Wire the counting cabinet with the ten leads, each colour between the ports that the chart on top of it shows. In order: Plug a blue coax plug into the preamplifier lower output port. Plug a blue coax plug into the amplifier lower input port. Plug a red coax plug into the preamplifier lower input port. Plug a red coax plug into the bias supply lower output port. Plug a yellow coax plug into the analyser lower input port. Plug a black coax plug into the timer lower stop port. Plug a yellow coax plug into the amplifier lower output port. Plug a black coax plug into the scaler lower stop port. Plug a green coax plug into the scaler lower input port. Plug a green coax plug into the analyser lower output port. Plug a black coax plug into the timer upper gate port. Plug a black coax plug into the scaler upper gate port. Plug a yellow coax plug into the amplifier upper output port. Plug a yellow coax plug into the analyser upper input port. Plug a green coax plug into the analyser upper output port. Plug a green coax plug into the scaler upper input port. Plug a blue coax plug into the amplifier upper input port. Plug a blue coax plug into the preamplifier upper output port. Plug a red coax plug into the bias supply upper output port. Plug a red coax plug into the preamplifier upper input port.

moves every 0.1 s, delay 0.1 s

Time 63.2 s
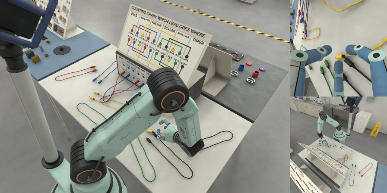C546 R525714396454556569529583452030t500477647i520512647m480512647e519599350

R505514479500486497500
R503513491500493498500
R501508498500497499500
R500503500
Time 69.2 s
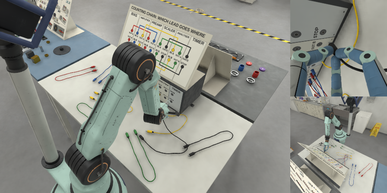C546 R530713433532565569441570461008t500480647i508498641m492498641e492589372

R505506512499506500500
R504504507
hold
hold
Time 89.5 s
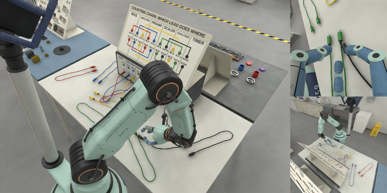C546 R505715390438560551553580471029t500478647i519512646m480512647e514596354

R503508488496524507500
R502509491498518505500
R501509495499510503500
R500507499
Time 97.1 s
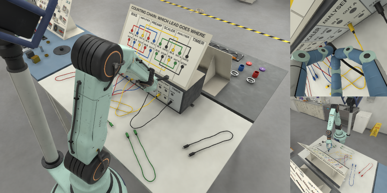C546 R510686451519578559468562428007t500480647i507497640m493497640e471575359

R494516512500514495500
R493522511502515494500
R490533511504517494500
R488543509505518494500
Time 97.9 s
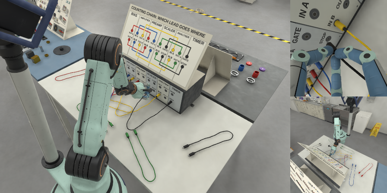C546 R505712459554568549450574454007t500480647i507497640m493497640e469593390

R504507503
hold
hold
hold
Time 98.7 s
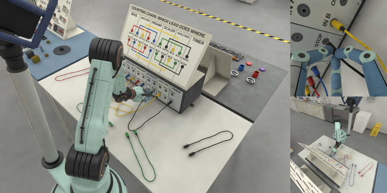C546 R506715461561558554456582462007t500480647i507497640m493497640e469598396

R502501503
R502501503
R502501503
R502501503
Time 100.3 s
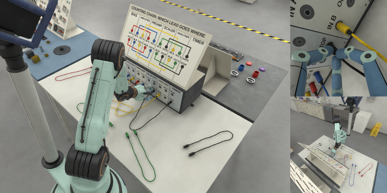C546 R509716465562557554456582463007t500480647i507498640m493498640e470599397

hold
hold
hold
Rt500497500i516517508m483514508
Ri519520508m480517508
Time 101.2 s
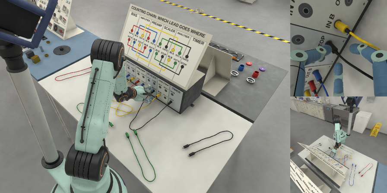C546 R508715464562557554457582463038t500477647i525516648m475515648e469599396

R487483491500505500500
R479483488501511500500i497497499
R473489487502517499500
R470495487502522500500
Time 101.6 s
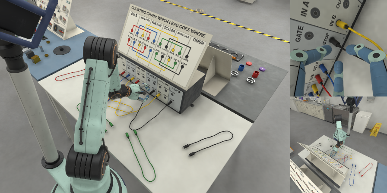C546 R500708459570556545452583472031t500477647i520512647m480512647e461594394

R469501486501524501500
R466504484501526501500
R464505483501527501500
R461505482501529501500
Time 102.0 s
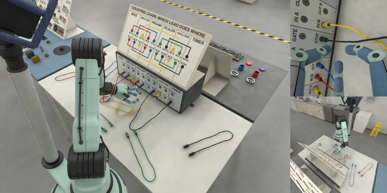C546 R486709451581556518444583493030t500477647i520511647m480512647e449598398

R460506481500531501500
R459506481500531502500
R458505481499530502500
R458505481498530502500
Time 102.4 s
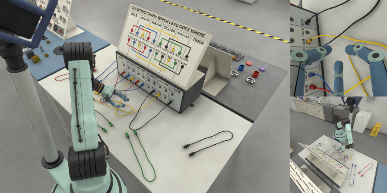C546 R468711441580558482445581519030t500477647i520511647m480512647e439606403

R458506481497531503500
R457507482497531503500
R461509485497528502500
R466512487496526502500
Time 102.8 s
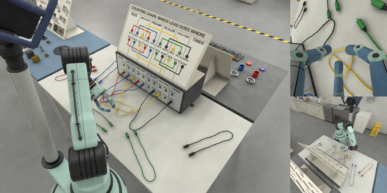C546 R449714433562559449455581538030t500477647i520511647m480512647e434615408

R477514491497520501500
R488515496499512499500
R495512498500506498500
R498506499
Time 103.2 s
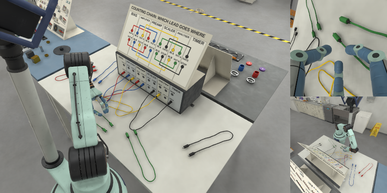C546 R442720430551557436464582544030t500477647i520511647m480512647e434623412

hold
hold
R510501489504496503500t500502500i499500500m501499500
R518503479506493506500t500508497i491495496m510494496
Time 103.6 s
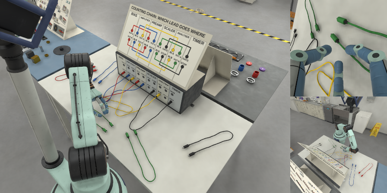C546 R444721428552559438462581546030t500477647i520511647m480512647e434620411

R518504478507492507500t500504500i497498500m503498500
R514506484506493506500t500509496i489493494m512493494
R510507489506494505500t500498501i502501501m498501501
R507509492505495505500t500498501i503502501
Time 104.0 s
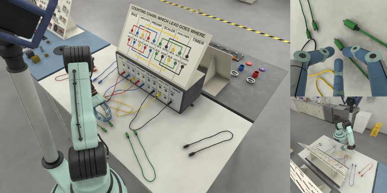C546 R450723421552569450450572548011t500485644i511506643m489506644e438609406

R504509494504496504500i505503503
R502508497502497502500i503502502
R501506499501499501500
R501505500
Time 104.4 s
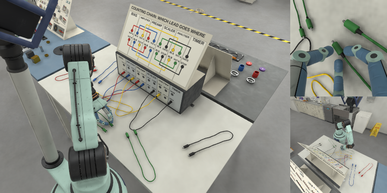C546 R451727419551573455446568549021t500481646i516508646m484508646e439608405

Rm499502501
hold
Ri501505502m498504502
Rm498505502
Ri489497500m510496500
Ri482493491m518492490
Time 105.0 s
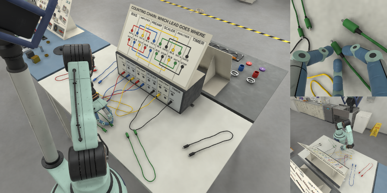C546 R451727419551573455445568549018t500481646i515506646m485506646e439608405

Ri484493492m517492491
Ri488495493
Ri490499495m510499495
Ri490500496
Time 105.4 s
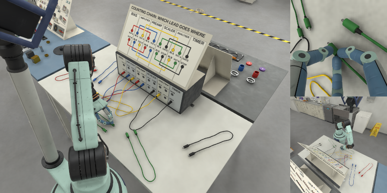C546 R452728419551573455446568549009t500480647i509501643m491501643e439608405

R500500500m510500496
hold
hold
Rm510499495
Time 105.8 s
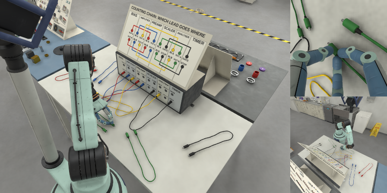C546 R452728419551573455446568549009t500481647i509502644m491502643e439608405

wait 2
Ri483494488m517494488
Ri483493488m518493487
hold
Ri483496489m517496489
hold
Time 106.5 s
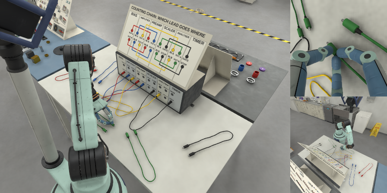C546 R452728419551573455446568549009t500479647i509499643m492499642e439608405

Ri483497490
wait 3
R501489500500499500500
R503479502500497501500
R511473510501488502500
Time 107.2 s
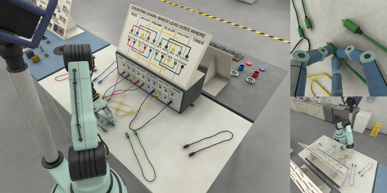C546 R452724419551573455445568548009t500479647i509500643m492499642e440605403

R521473518502479502500
R528478525502473501500
R531487528502470501500
R531493530502469501500
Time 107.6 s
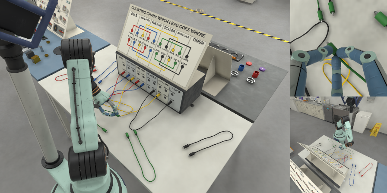C546 R462715429560576475430565529009t500479647i509500643m492499642e444596395

R532496530501468500500
R531497531501468500500
R530498530501468500500
R530498530500468500500
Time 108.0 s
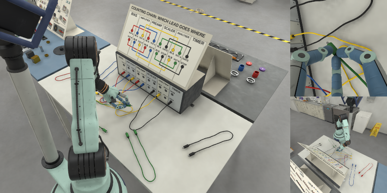C546 R476713443564577506423564495009t500479647i509500643m492499642e451592392

R530498531500468500500
R530498531500468500500
R529498530499468500500
R527499528499472500500
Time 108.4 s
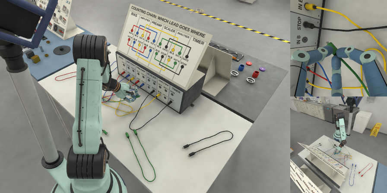C546 R489712457554577533434563460009t500479647i508500642m492499642e461590389

R524502524500477500500
R519505518500485500500
R512507512501493500500
R506505507501497500500
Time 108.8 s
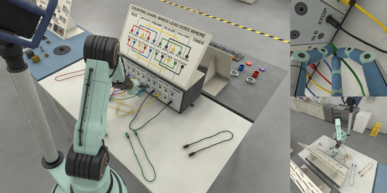C546 R498713467543578546448563442009t500479647i508499642m492499642e468592390

hold
hold
hold
R502501501504501496500
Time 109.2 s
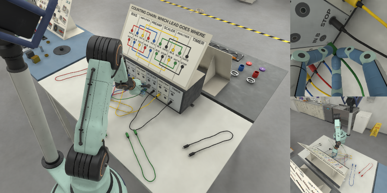C546 R498714468542578547449563442009t500479647i508499642m492499642e469593390

R504502503507501493500
R503503504505500495500
R502502504
R501501503501500499500
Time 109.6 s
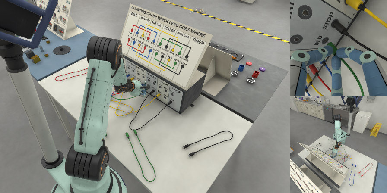C546 R500715469547571552453570446008t500479647i508499642m492499642e468595393

R502501503
R502501504
R502501504
R503500504
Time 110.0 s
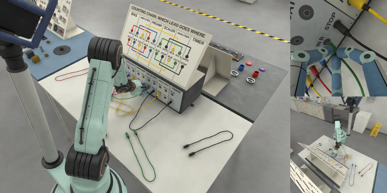C546 R501715471548571552454571447008t500480647i508499642m492499642e468596394

R505499504
R506499506
R507499507
R508499508
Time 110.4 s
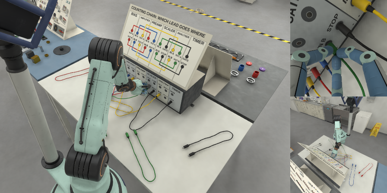C546 R502715472547571552454571447008t500480647i508501643m492500642e469596394

R508500508
Ri484494490m517494489
hold
R503500502
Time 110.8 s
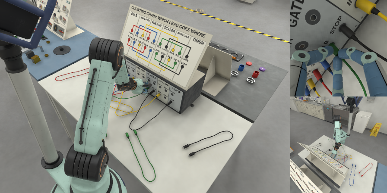C546 R503714473547571552453570446008t500480647i508503643m492503642e469596394

R500501499
R498501497
R498501496
Ri485496491m517497490
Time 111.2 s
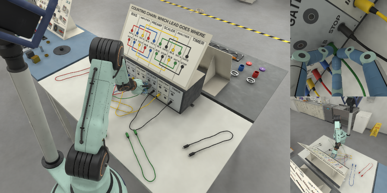C546 R502715472548571552454571447008t500480647i508499642m492499642e469596394

R499500498i486498492m516498491
Ri486500493m516499491
hold
hold
Rt500497500i505508502m496507502
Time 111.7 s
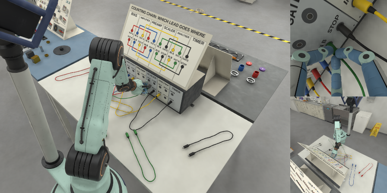C546 R502715472548570553454571447007t500480647i507498642m492498642e469596394

Ri518515505m483515506
Ri520517505m480517506
Ri514511504m485513505
R500499500i502503501m497503501
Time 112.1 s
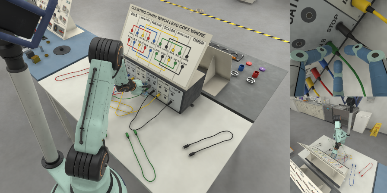C546 R502715472548571552454571447035t500477647i523513647m476513647e469596394

R497491497499499500500m504498499
R494483494498496501500i497499500
R489481491495487501500i498499500
R485485490491478501500
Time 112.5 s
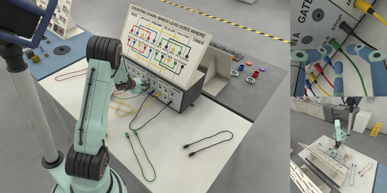C546 R499709469542573554458568440031t500477647i521512647m480512647e468591388

R483491491489473501500i499499500
R482497491488471500500
R482500491489470500500
R483502491490470501500
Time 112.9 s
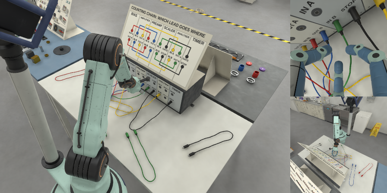C546 R490707466520582554489556418030t500477647i520512647m480512646e470586381

R484503490490470501500
R483503490491471501500
R482502489492470501500
R482503488493469501500
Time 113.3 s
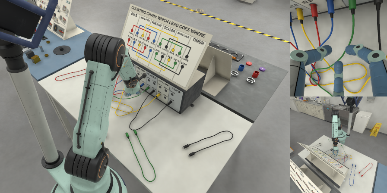C546 R482709461497589546526545415030t500477647i520512647m480512646e472585379

R483503487493469501500
R483503486493469502500
R483504486493469502500
R483504486494469503500
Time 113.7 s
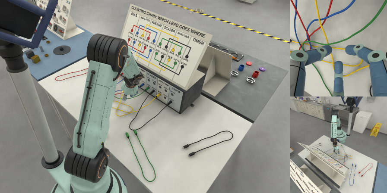C546 R474710454477593530563538432030t500477647i520512647m480512646e474586380

R483503485494469503500
R484503484494468504500
R484503484495468504500
R484503484495469504500
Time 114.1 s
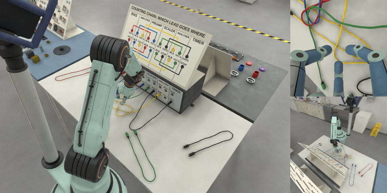C546 R466711447463593508586537465030t500477647i520512647m480512646e474589384

R484503484494469504500
R484503484494469505500
R484503484495468506500
R486502484495468506500
